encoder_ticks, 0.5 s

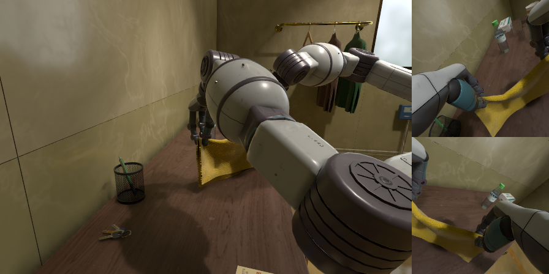R joints 148 -6 -90 91 -107 95 -80, 645 329 156, 4 0 -100, 100 -7 4, 0, tips 22 46 154, 31 65 154, 6 62 155. L joints -22 90 79 109 87 -72 17, 653 547 156, 4 -1 -100, -100 7 -4, 0, tips 23 -49 154, 32 -69 156, 5 -63 155. Torso joints 278. Camera 21 978 387, 79 -55 -28, -57 -82 0
3728,1980,1027,3082,829,3126,1133,0,22,46,154,31,65,154,6,62,155,1802,3070,2947,3292,3034,1230,2237,0,23,-49,154,32,-69,156,5,-63,155,278

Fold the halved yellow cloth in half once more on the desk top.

3659,1982,1001,2968,837,3066,1034,0,25,76,142,29,47,146,7,51,149,1716,3182,2924,3175,3047,1260,2228,0,25,-82,140,29,-48,147,6,-54,150,277
